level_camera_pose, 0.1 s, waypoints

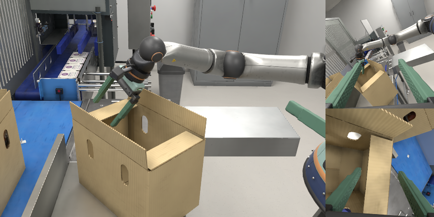R -148 453 836, -57 82 7, -62 -48 62, 80. L 243 245 447, -23 9 97, 90 39 18, 80. Camera 685, 1 47 88, 100 -3 0
R463613459443582507438452562080 L561561362477509597590539518080

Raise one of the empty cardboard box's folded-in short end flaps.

R457603466443582506438452562080
